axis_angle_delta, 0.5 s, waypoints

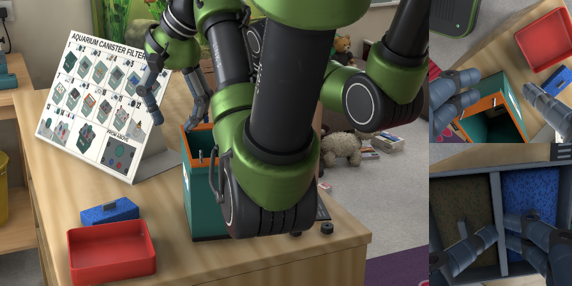R 528 -482 117, -3 5 -100, -62 78 6, 2, tips 0 -10 144, 12 9 146, -12 9 146. L 454 -63 296, 0 0 -100, 98 21 0, 40, tips 0 30 146, 12 -28 146, -12 -28 147. Base. Camera -134 695 672, 51 -76 -40, -83 -55 -2

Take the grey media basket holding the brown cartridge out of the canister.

right position: -0.1 0.1 -1.3; rotation: -0.69 -0.70 0.19 0.3; gripper: 0.0; thumb: 0.0 1.9 -1.0; index: 0.0 -1.8 -0.9; middle: 0.0 -1.9 -0.9
left position: 0.0 0.0 0.0; rotation: -0.19 -0.12 0.97 0.9; gripper: 4.1; thumb: 0.0 0.0 0.0; index: 0.0 -0.1 0.0; middle: 0.0 -0.1 0.0
base: 0.1 0.0 0.0
